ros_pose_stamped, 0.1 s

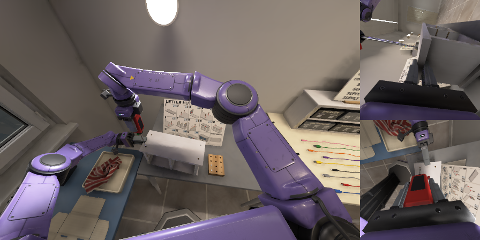R 487 115 363, 0 0 -100, 95 -31 0, 46. L 531 119 164, -24 -97 0, 0 0 -100, 16. Base. Head -10 48. Camera 127 -14 758, 66 -12 -74, -17 -98 0
right_pose: {position: {x: 0.4867, y: 0.1146, z: 0.3633}, orientation: {x: 0.810, y: 0.587, z: 0.002, w: 0.000}}
right_gripper: {position: 0.0461}
left_pose: {position: {x: 0.5307, y: 0.1192, z: 0.1640}, orientation: {x: -0.085, y: -0.701, z: 0.703, w: 0.085}}
left_gripper: {position: 0.0156}
base: {forward: 0.0000, left: 0.0000, turn_left: 0.000}
head: {pan: -0.176, tilt: 0.839}

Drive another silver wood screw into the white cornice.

right_pose: {position: {x: 0.4867, y: 0.1138, z: 0.3622}, orientation: {x: 0.810, y: 0.587, z: 0.002, w: 0.000}}
right_gripper: {position: 0.0360}
left_pose: {position: {x: 0.5304, y: 0.1192, z: 0.1621}, orientation: {x: -0.085, y: -0.701, z: 0.703, w: 0.086}}
left_gripper: {position: 0.0000}
